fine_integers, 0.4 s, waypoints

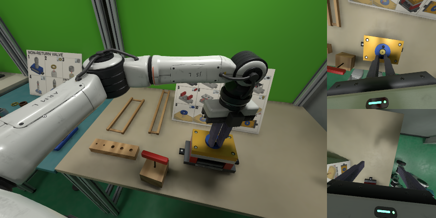R 481 -341 224, 0 0 -100, -99 -16 0, 128. L 469 -29 128, 0 0 -100, 45 -89 0, 18. Base. Camera 149 32 503, 71 29 -64, 38 -93 0
48052,-34096,22361,-23967,20309,25,12800,46905,-2890,12764,-30543,-7337,16,1788,0,0,0

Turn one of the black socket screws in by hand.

48053,-34091,22364,-23967,20309,25,12800,46871,-2915,12802,-24472,-19714,1,0,4,2,0
